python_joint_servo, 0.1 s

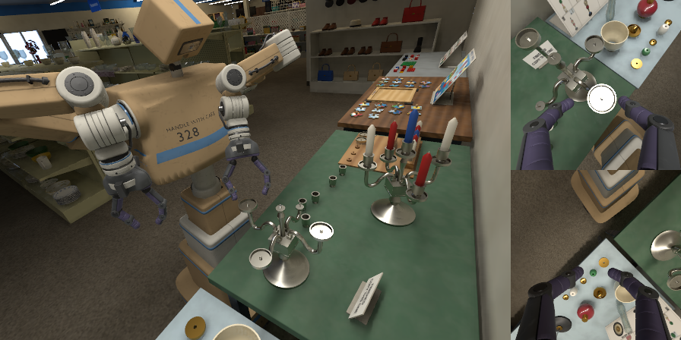R joints 146 51 -122 133 -77 31 115, 288 -327 261, 0 0 -100, 62 78 1, 36, tips 0 -27 146, 0 26 146. L joints 116 -9 -98 100 -65 -7 -108, 381 -81 231, 39 -31 -86, -63 -77 -1, 67, tips 0 43 146, 0 -42 146. Torso joints 481. Base. Camera 803 -426 637, -63 57 -53, 72 69 -12
right.servo_j([2.543, 0.896, -2.133, 2.325, -1.349, 0.544, 2.001])
right.gripper.move(0.036)
right.move_thumb(0.000, -0.027, 0.146)
right.move_index(0.000, 0.026, 0.146)
left.servo_j([2.024, -0.149, -1.710, 1.746, -1.130, -0.125, -1.890])
left.gripper.move(0.067)
left.move_thumb(0.000, 0.043, 0.146)
left.move_index(0.000, -0.042, 0.146)
torso.move(0.481)
base.move(0.000, 0.000, 0.000)

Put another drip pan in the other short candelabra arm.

right.servo_j([2.542, 0.894, -2.133, 2.324, -1.349, 0.544, 2.002])
right.move_index(0.000, 0.027, 0.146)
left.servo_j([2.035, -0.029, -1.706, 1.869, -1.158, -0.136, -1.844])
left.gripper.move(0.068)
left.move_index(0.000, -0.042, 0.147)
